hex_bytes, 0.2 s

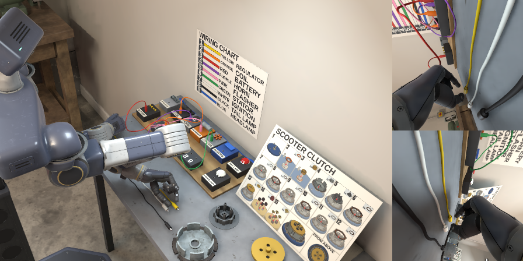R -44 1086 938, 51 54 -67, 81 -5 58, 8, tips 15 31 124, 15 63 125, 7 44 74, -10 40 66, -21 39 60. L -321 1087 1335, -47 54 70, -81 5 -58, 7, tips 14 -31 124, 15 -63 126, 6 -44 74, -10 -40 66, -21 -39 59. Base. Camera 1114, 2 63 77, 100 -4 0

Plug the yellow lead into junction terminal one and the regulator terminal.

82881781D7F38207E2EB680080080080080080080080080080080080080080080082D8078138167FD812EDA800800800800800800800800800800800800800800800800800800
